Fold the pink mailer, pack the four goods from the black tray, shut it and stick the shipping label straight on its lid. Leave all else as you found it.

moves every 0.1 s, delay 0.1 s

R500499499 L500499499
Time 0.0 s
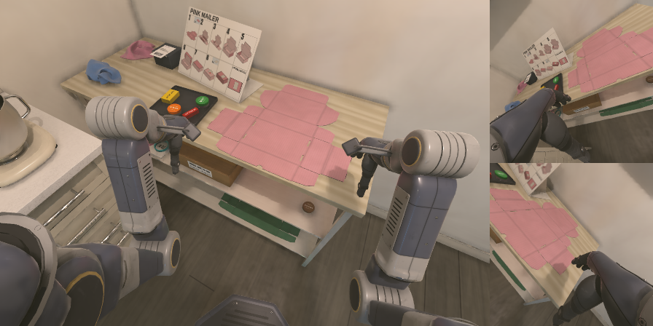C552 R566609331500600500519500598096t515488623i521606624m504606625r487607622l472604602e561622264 L456606346500600500479500402096t515512623i521394624m504394625r487393622l472396602e447622286 E511552

L501499500
L504498504501501500500
L510497510502503499500e496497506
L517496517502505499500e493494511
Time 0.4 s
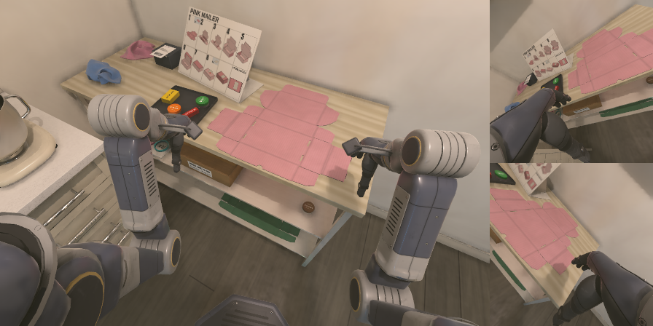C552 R566609331500600500519500598096t515488623i521606624m504606625r487607622l472604602e561622265 L459605348500600501477501403096t515512623i521394624m504394625r487393622l472396602e447621288 E511552

L522495523502507499500e491491516
R500500499 L527495527502508499500e489489519
L531496529502508499500e486487520
L532500530501508499500e483484521
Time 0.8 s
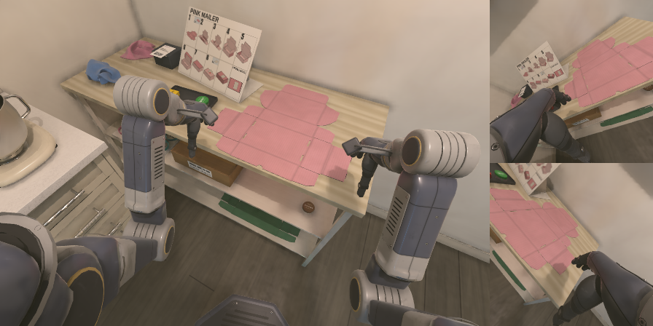C552 R566609331500600500519500598096t515488623i521606624m504606625r487607622l472604602e561622264 L468603358501600503468503405096t515512623i521394624m504394625r487393622l472396602e444618293 E511552

L530505529499507499500e481482522
L526510528498505500500e479480521
L519515528497502500500e476478520
L510520526495500501500e475476517
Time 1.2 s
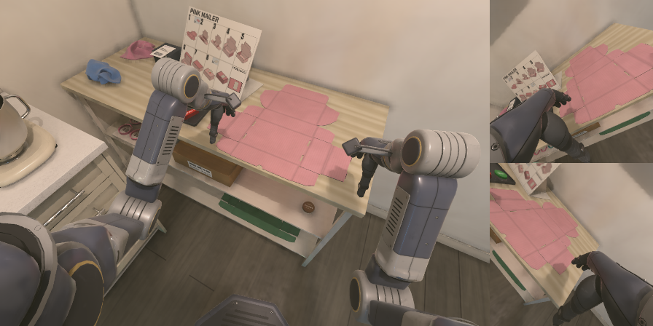C552 R566609331500600500519500598096t515488623i521606624m504606625r487607622l472604602e561622264 L481607371501600500459501409096t515512623i521394624m504394625r487393622l472396602e436610303 E511552

L501524524495497502500e476476515
L492525523495495502500e477477512
L485525521495493502500e479479509
L481522518496493502500e481481507
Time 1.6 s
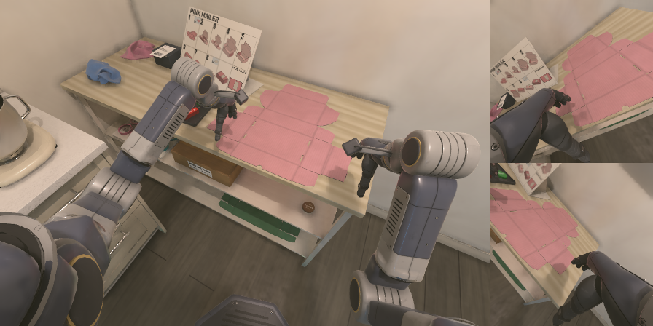C552 R566609331500600500519500598096t515488623i521606624m504606625r487607622l472604602e561622264 L480617382498600491464491407096t515512623i521394624m504394625r487393622l472396602e425600310 E511552

L481518514498493501500e485485504
L483512510499494501500e489489503
L489507505499496501500e494492502
L495503502
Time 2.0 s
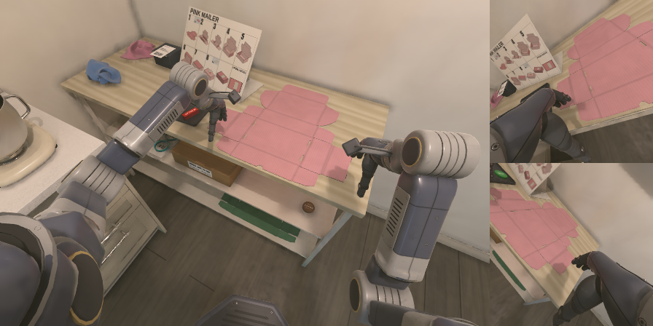C552 R566609331500600500519500598096t515488623i521606624m504606625r487607622l472604602e561622264 L472625388497599487473487405096t515512623i521394624m504394625r487393622l472396602e418593312 E511552

hold
hold
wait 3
L500498498
hold
